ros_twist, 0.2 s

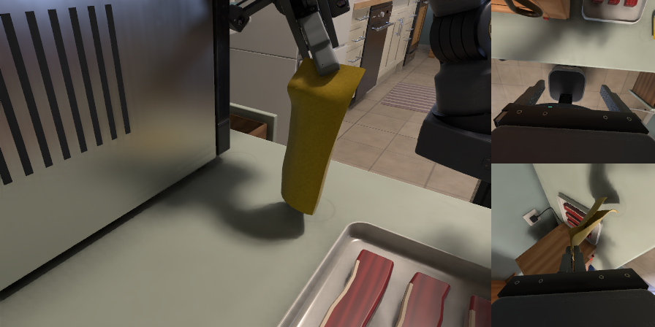R 558 -286 1040, 62 62 -48, -64 6 -77, 3. L 444 -45 1054, 0 0 -100, 0 -100 0, 110. Camera 902 -153 1130, -72 -48 -49, -57 82 2

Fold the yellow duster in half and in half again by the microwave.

right_twist: {linear: {x: 0.027, y: -0.052, z: -0.006}, angular: {x: 0.00, y: -0.03, z: -0.06}}
right_gripper: {position: 0.005}
left_twist: {linear: {x: 0.000, y: 0.000, z: 0.000}, angular: {x: 0.00, y: 0.00, z: 0.00}}
left_gripper: {position: 0.110}
